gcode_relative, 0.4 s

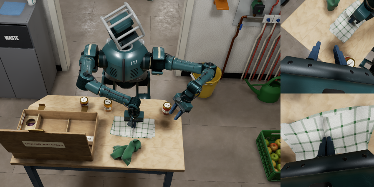R 440 76 17, 0 -1 -100, -2 -100 1, 2. L 454 300 158, 25 -43 -87, -87 -50 0, 40. Base. Camera 1549 97 1586, -66 1 -75, -3 100 3

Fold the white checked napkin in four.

T1 G91 G1 X0.0 Y0.1 Z-1.8 A0.0 B0.0 C0.0 S3.9
